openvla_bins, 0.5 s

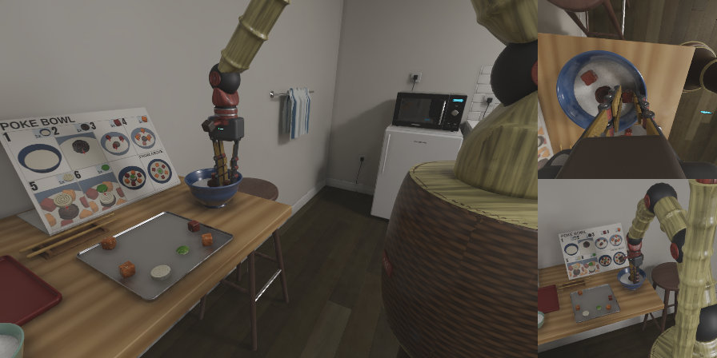R -122 -3 816, -3 94 35, 92 16 -36, 24. Base. Camera 1242, 2 -94 -35

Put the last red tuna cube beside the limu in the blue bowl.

128 120 125 128 128 128 55 128 128 128
